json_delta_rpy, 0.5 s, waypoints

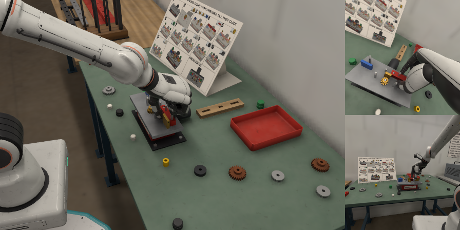R 525 127 92, -3 18 -98, 98 19 0, 13, tips 22 42 177, 22 91 178, 9 62 103, -14 58 92, -31 57 82. Base. Camera 358 -676 755, 17 75 -64, 98 -22 0

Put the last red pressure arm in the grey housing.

{"arm": {"position": {"x": -0.5, "y": 7.5, "z": 68.8}, "rotation": {"roll": -0.2, "pitch": -0.1, "yaw": 1.0}, "thumb": {"thumb_x": -0.2, "thumb_y": 0.7, "thumb_z": 0.0}, "index": {"index_x": -0.5, "index_y": -0.2, "index_z": -0.2}, "middle": {"middle_x": 0.1, "middle_y": -0.3, "middle_z": 2.2}, "ring": {"ring_x": 0.0, "ring_y": -1.0, "ring_z": 2.1}, "little": {"little_x": 0.9, "little_y": -1.1, "little_z": 1.7}}, "base": {"forward": 0.0, "left": 0.1, "turn_left": 0.0}}
